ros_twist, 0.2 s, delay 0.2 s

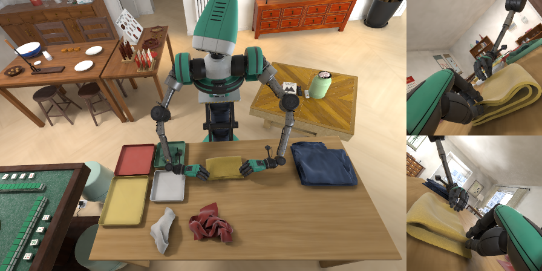R 531 -100 42, 13 71 -70, 12 69 72, 1, tips 15 36 126, 22 51 126, 3 53 127, -13 47 122, -28 49 109. L 512 109 41, 12 -71 -69, -12 68 -72, 1, tips 16 -34 125, 23 -50 126, 4 -51 126, -13 -47 121, -27 -49 109. Base. Camera 1064 -17 1108, -61 -8 -79, -1 100 -9

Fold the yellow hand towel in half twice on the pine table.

right_twist: {linear: {x: 0.000, y: -0.001, z: 0.016}, angular: {x: 0.00, y: 0.00, z: 0.00}}
right_gripper: {position: 0.024}
right_thumb: {thumb_x: -0.003, thumb_y: -0.125, thumb_z: 0.012}
right_index: {index_x: 0.002, index_y: 0.104, index_z: 0.008}
right_middle: {middle_x: -0.002, middle_y: 0.092, middle_z: 0.007}
right_ring: {ring_x: 0.000, ring_y: 0.073, ring_z: 0.002}
right_little: {little_x: 0.002, little_y: 0.086, little_z: 0.000}
left_twist: {linear: {x: 0.005, y: -0.002, z: 0.010}, angular: {x: 0.00, y: 0.00, z: 0.00}}
left_gripper: {position: 0.025}
left_thumb: {thumb_x: -0.004, thumb_y: 0.107, thumb_z: 0.014}
left_index: {index_x: 0.004, index_y: -0.111, index_z: 0.011}
left_middle: {middle_x: 0.000, middle_y: -0.083, middle_z: 0.004}
left_ring: {ring_x: -0.003, ring_y: -0.082, ring_z: 0.000}
left_little: {little_x: 0.000, little_y: -0.084, little_z: 0.000}
cmd_vel: {linear: {x: 0.000, y: 0.000}, angular: {z: 0.00}}
